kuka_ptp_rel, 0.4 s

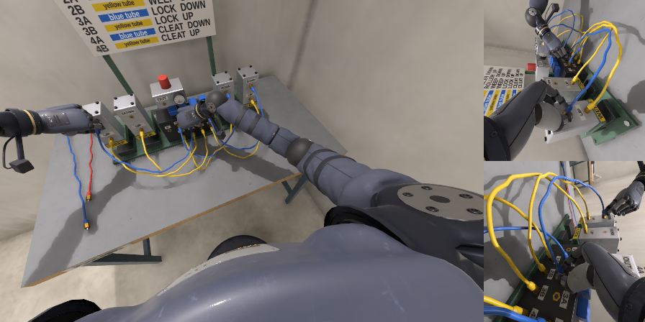R joints 48 12 -49 78 54 -54 -68, 647 40 107, 63 7 -78, -11 99 0, 3, tips 18 35 123, 16 61 125, 6 45 62, -10 43 56, -22 42 50. L joints 105 67 -117 91 130 -33 -95, 617 331 207, 60 6 -80, -11 99 0, 2, tips 18 -36 123, 17 -62 125, 7 -45 63, -11 -43 56, -22 -42 51. Torso joints 760. Base. Camera 115 -21 607, 50 -16 -85, -30 -95 0

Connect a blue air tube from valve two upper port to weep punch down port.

R: PTP_REL {A1 -0.08, A2 0.13, A3 0.01, A4 0.35, A5 -0.10, A6 -0.06, A7 0.18}
R: GRIP(11.6)
R: SET_thumb({thumb_x -2.1, thumb_y -5.6, thumb_z 0.5})
R: SET_index({index_x -0.3, index_y 5.5, index_z 0.1})
R: SET_middle({middle_x 0.1, middle_y -2.1, middle_z 6.9})
R: SET_ring({ring_x 0.1, ring_y -1.5, ring_z 4.3})
R: SET_little({little_x 0.0, little_y -1.7, little_z 5.3})
L: PTP_REL {A1 0.21, A2 0.16, A3 -0.11, A4 0.31, A5 -0.23, A6 0.06, A7 0.24}
L: GRIP(6.8)
L: SET_thumb({thumb_x -0.3, thumb_y 1.8, thumb_z 0.1})
L: SET_index({index_x -0.3, index_y -2.4, index_z 0.1})
